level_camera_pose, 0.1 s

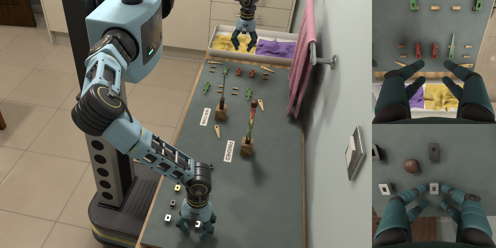R 43 946 614, 0 100 0, 97 0 -23, 26, tips 19 -21 131, 19 21 131, -19 21 131, -19 -21 131. L 267 825 1470, 0 100 0, -97 0 23, 35, tips 19 25 131, 19 -25 131, -19 -25 131, -19 25 131. Base. Camera 976, 1 66 75, 100 -2 0
R511737403500600500597500477026t500500500i500500500m500500500r500500500 L567706617500600500403500523035t500500500i500500500m500500500r500500500 B500500500

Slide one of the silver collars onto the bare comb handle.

R511737403500600500597500478017t500505500i500496500m500496500r500504500
